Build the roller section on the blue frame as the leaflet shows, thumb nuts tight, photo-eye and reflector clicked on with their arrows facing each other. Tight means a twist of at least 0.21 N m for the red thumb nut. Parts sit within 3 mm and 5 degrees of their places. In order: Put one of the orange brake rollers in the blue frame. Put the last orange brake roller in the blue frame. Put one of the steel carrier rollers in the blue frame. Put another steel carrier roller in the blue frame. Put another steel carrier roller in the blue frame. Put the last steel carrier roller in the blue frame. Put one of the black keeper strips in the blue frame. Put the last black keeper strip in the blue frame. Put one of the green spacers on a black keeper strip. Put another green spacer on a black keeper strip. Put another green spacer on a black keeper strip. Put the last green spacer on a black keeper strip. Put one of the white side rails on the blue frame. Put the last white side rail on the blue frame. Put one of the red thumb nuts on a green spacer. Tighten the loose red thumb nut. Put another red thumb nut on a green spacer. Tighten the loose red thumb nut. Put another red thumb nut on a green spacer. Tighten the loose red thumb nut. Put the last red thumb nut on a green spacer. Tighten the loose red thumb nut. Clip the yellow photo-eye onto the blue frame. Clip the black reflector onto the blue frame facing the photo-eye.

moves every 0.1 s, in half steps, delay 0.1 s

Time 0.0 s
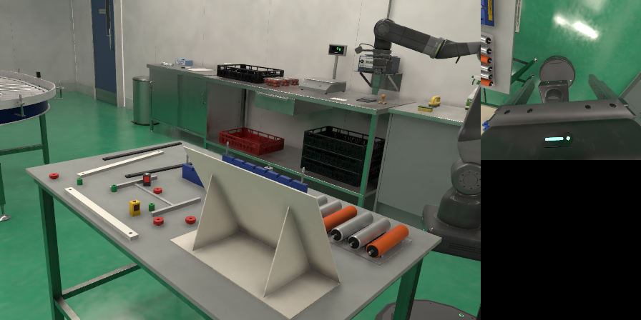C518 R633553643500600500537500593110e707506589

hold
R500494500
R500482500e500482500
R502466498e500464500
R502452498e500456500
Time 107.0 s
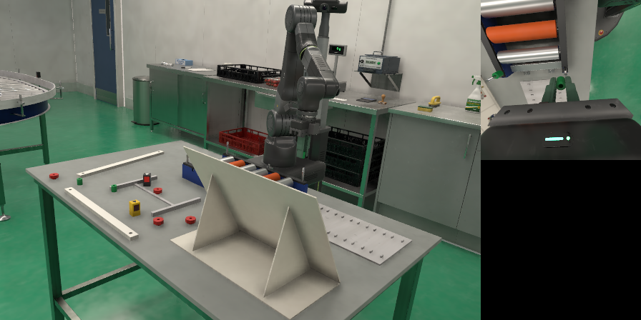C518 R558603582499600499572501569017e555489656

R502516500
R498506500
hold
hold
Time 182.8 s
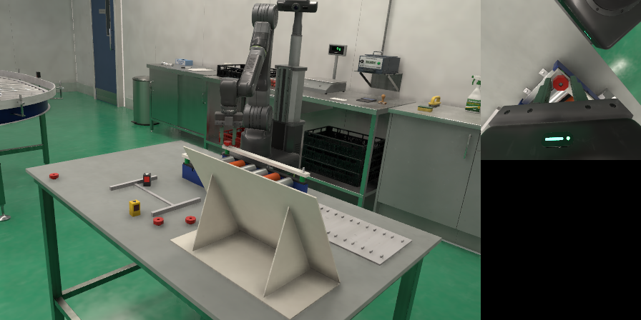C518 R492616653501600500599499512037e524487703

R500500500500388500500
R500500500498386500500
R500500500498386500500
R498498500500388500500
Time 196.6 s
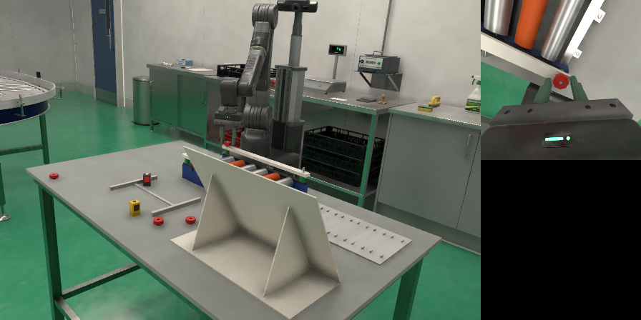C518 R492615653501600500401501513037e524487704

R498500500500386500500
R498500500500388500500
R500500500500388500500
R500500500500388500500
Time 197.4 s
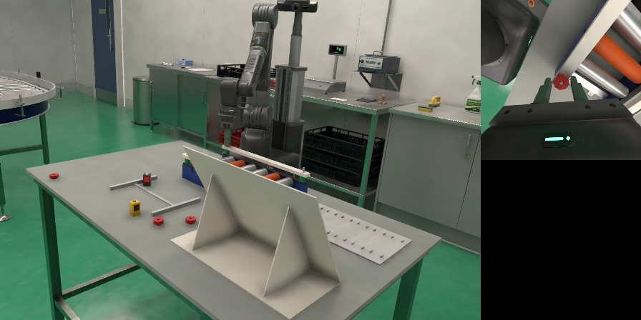C518 R491615653500600500493500400037e524487703

R500500500500498500500
hold
hold
R500500502500512500500
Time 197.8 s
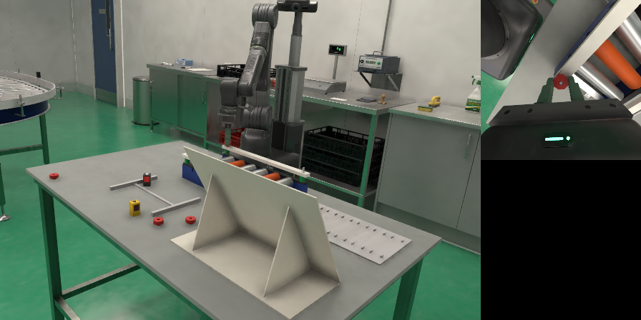C518 R491615652500600500496500400028e524487704

R500500502500552500500
R500500502500592500500
R500500502502610500500
R500500502502614500500
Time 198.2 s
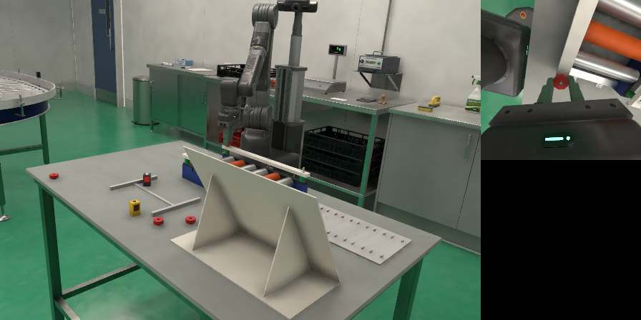C518 R491615652500600500451500413028e524487704

R500500502502614500500
R500500502502614500500
R500500502502614500500
R500500502502612500500
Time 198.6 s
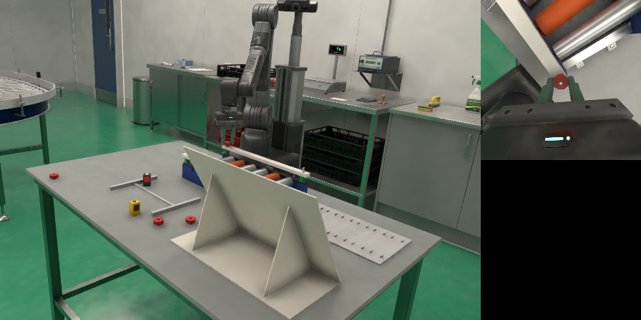C518 R491615652500600500402500481028e524487704

R500500502502612498500
R500500502502614498500
R500500502502614500500
R500500502500612500500
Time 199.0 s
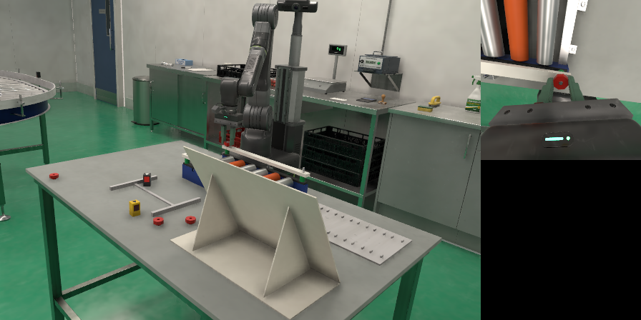C518 R491615652500600500421500562028e524487704

R500500502500612500500
R500500502502614500500
R500500502502614500500
R500500502500612500500
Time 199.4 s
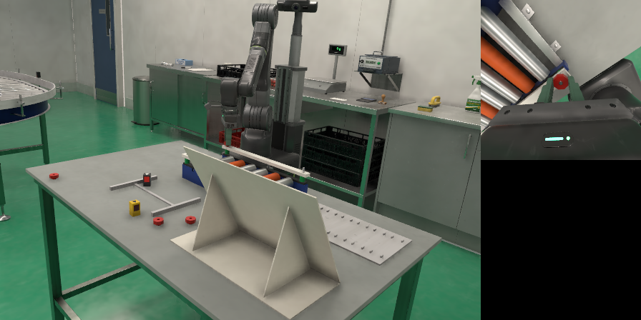C518 R491615652500600500495500600028e524487704

R500500502500612500500
R500500502500614498500
R500500502500614498500
R500500502502612500500
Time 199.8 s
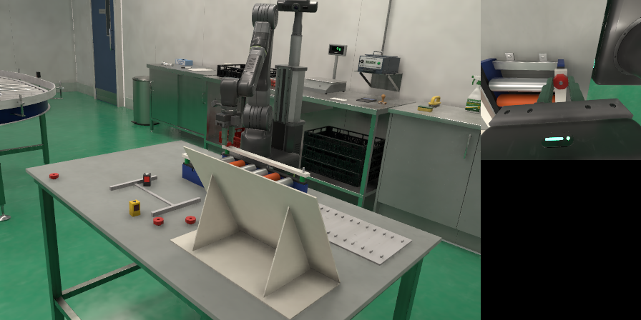C518 R491615652500600500572500569028e524487704

R500498502502612500500
R500498502502602500500
R500498502502562500500
hold
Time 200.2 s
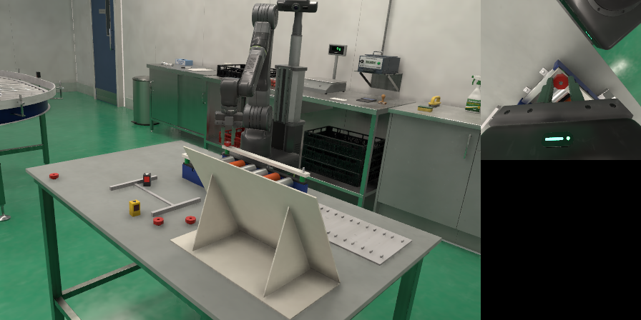C518 R491615652500600500600500499028e524487704

hold
R500498502500500498514
R500498502500500498509
hold
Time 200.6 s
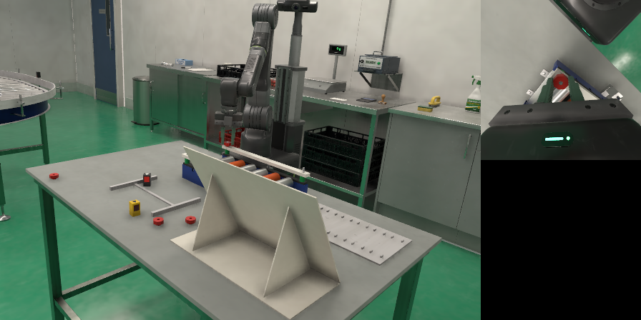C518 R491615652500600499600500495028e524487704

hold
hold
hold
hold
R500500500500472500500
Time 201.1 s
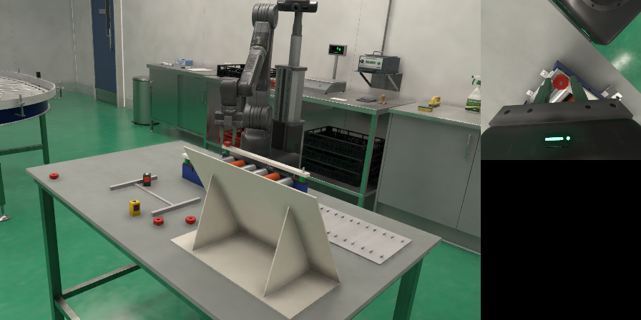C518 R492615653501600500600499495037e524487704

R500500500500430500500
R500500500500404500500
R498500500500398500500
R498500500500396500500
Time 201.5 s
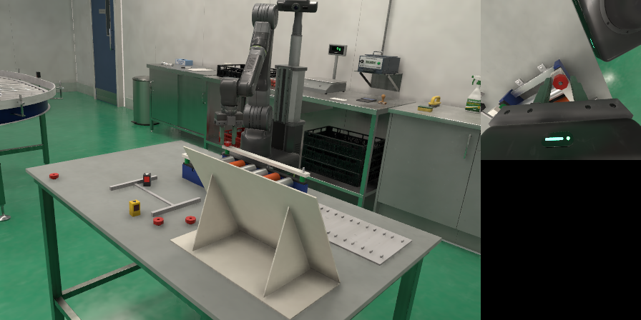C518 R492615653501600500592499539037e524487704

R500500500500396500500
R500500500498396500500
R500500500498398500500
R500500500500398500500
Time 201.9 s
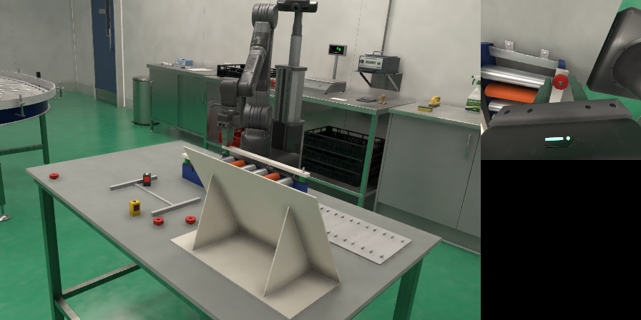C518 R491615652500600500538500593037e524487703

R500500500500396500500
R500500500500396500500
R500500502500398500485
R500500500500424500500
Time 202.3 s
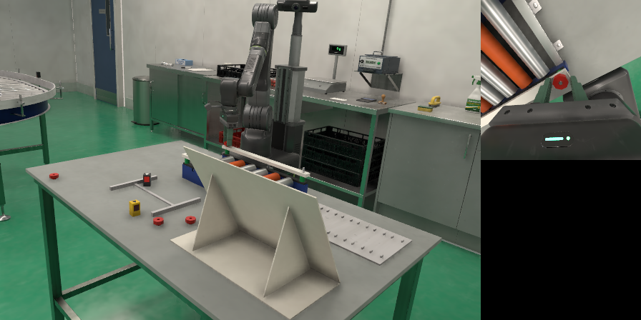C518 R491615652500600500461500592037e524487703

R500498500500466500500
hold
hold
R500498502500528500500
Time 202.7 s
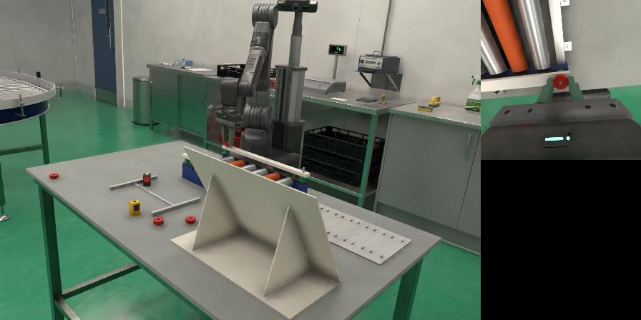C518 R492615652500600500432500574028e524487703

R500498502500574500500
R500498502500602500500
R498498502500608500500
R498498502500610500500
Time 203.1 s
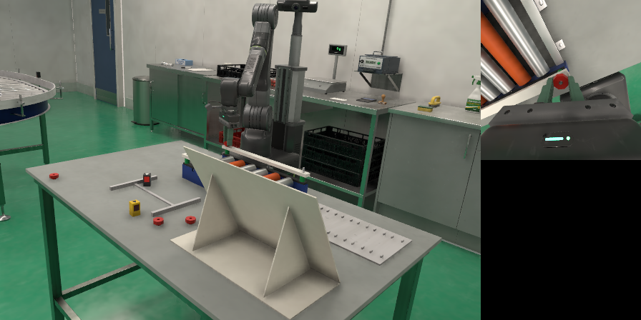C518 R492615652500600500472500596028e524487704

R498498502500612500500
R498498502500584500500
R500498502502540500500
R500498502502514500500
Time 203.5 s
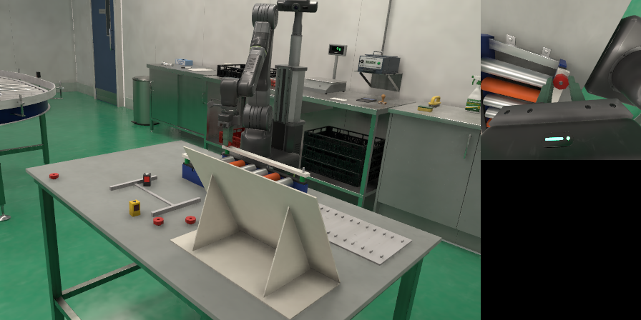C518 R491615652500600500542500591030e524487704

hold
R500500502500504500511
hold
hold
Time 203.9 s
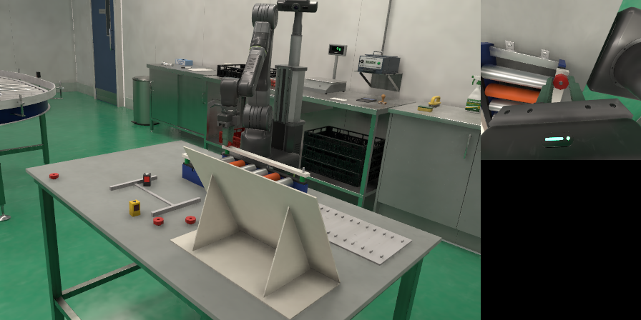C518 R491615652500600500547500588030e524487703

hold
hold
R500488500500500500500
R498472498500496500500
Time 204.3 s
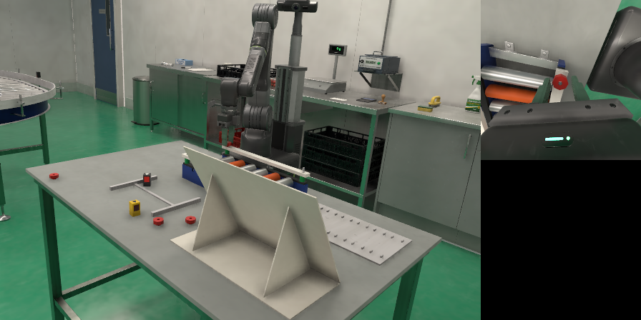C518 R491615653500600500548500588041e524487703

R484468493498494500500
R461478488498490502500
R433492477496484504500
R408504468496478506505
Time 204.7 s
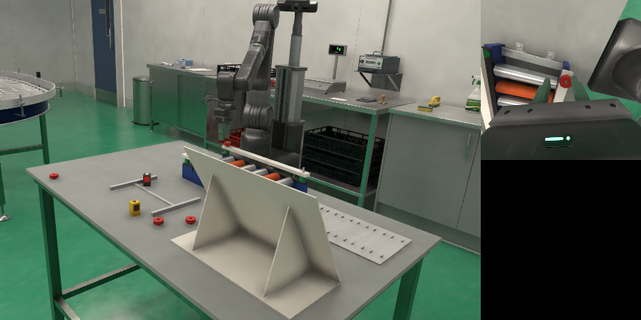C518 R486610651499600499542501591041e525487706

R394510465496476506500
R392512465494476508500
R392512465494474508500
R392510465494474508497
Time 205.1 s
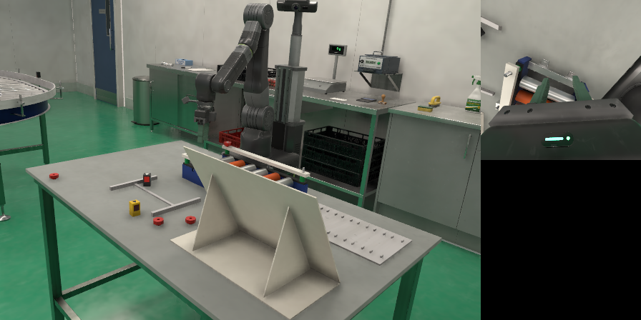C518 R463612643495600495525506597046e517488691

R392510465494474510500
R392510465494474510500
R392512465496476510507
R392512463496476510500
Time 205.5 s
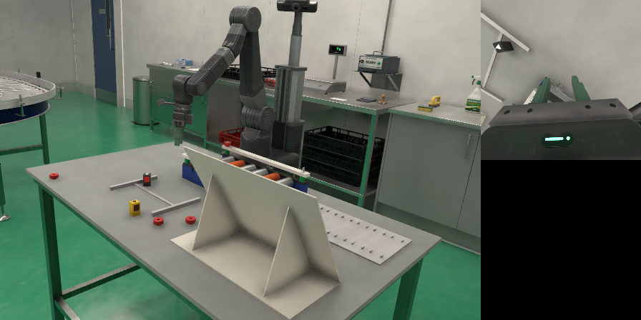C518 R440614635491599490505511599043e503492679

R394510463496474510500
R394510465496474510500
R394510465497476512500
R394510465497476512500
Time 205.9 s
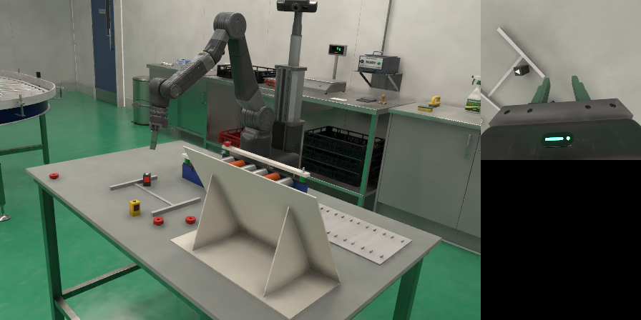C518 R416617627487598485485513598043e488499670

R394508465497476512500
R394508465497476512500
R394510465499476512500
R396510465499476512500
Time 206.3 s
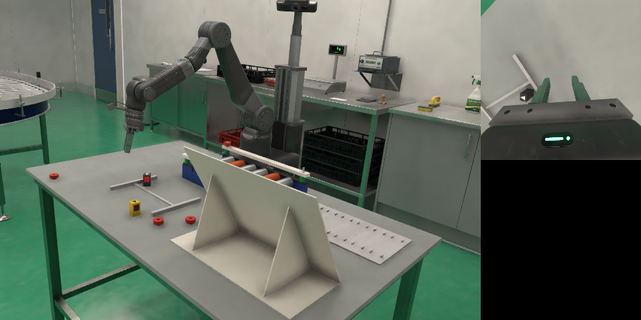C518 R393619619482596481467513593043e474508664

R396510465499476512500
R394508463497476514500
R394508465499476514500
R396508465499476514500
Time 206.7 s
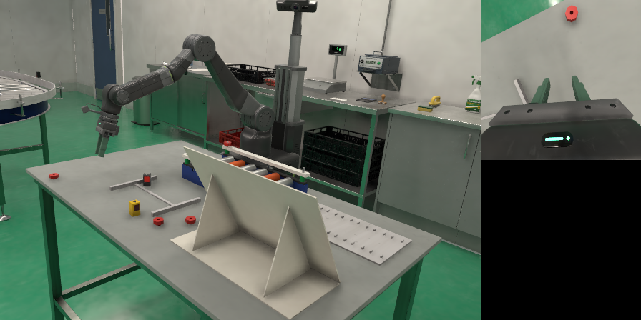C518 R369621611478595476449510585043e460521658

R396508463499476514500
R396508463499476514500
R400514467499478514500
R409522470499480512500
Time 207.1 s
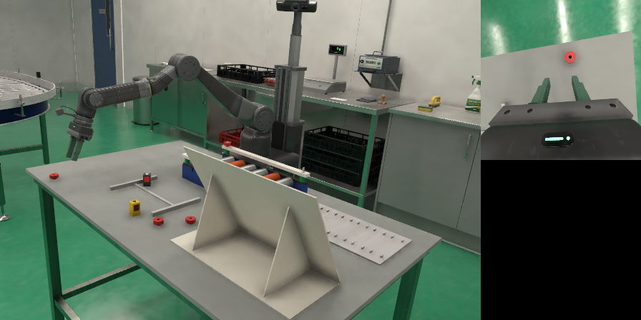C518 R346624603474592472433504575043e446539653

R433528477500486510500
R465532486500492506500
R490524492
R500516498498500502500
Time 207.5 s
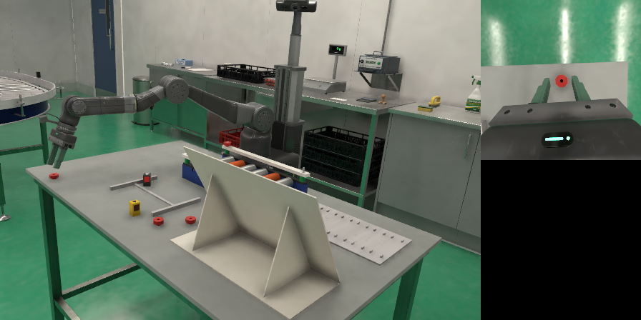C518 R333631599472591469427500568043e436561650

hold
R502500500
hold
hold
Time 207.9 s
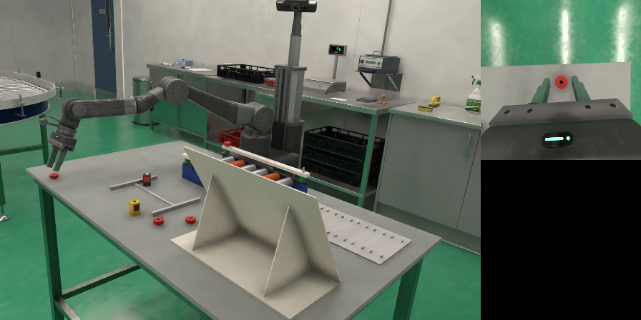C518 R333632599472591469427500568043e436562650

hold
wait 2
R506496502
hold
hold
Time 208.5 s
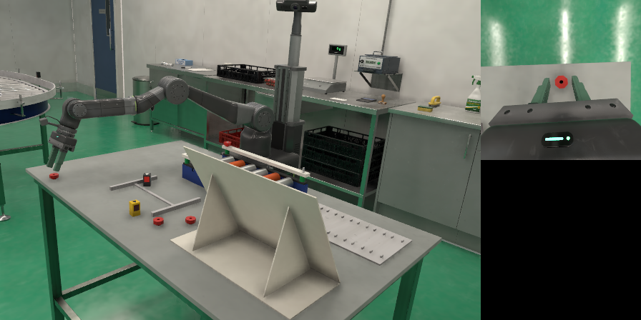C518 R333632599471591469427500568043e436562650

hold
R504520500
R506536500
R504540500
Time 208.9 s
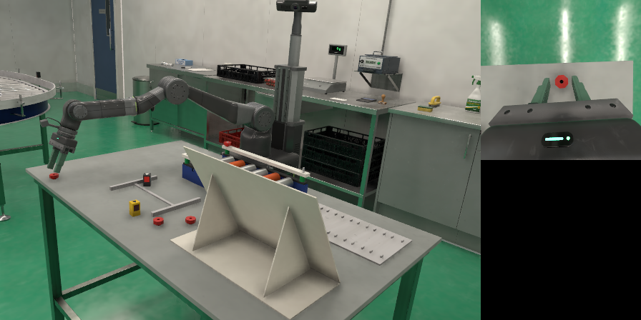C518 R334635599472591469427500568043e436562650

R502528502
R502516502
hold
hold
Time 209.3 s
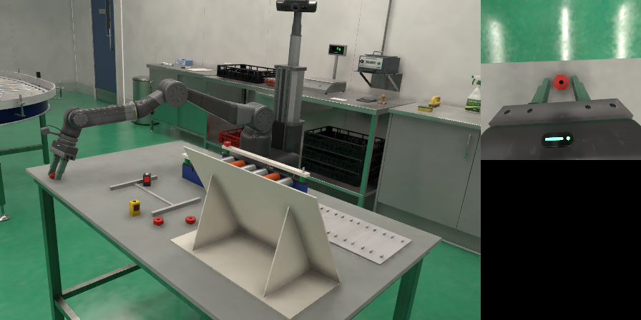C518 R334640599471591469427500568043e435564649

R504500500502500500470
hold
R502500500500500500500
hold
hold
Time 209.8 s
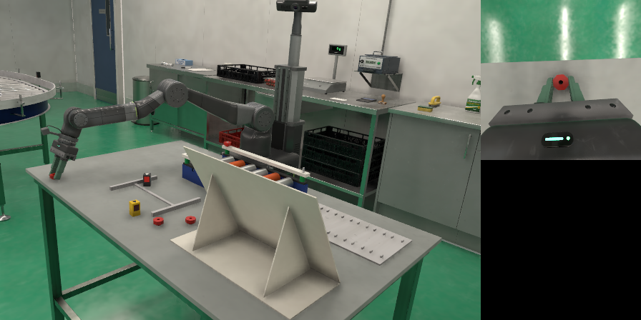C518 R334640599472591469427500568028e435565649

hold
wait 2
R504478502
R510456502500498500500
R530434505500492500500
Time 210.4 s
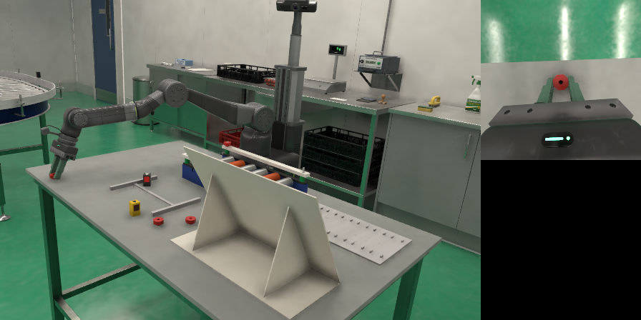C518 R334639599472591469427500568028e436564649

R556428505502486498500
R581436510504482498500
R599454513506478498500
R607466515504474498500
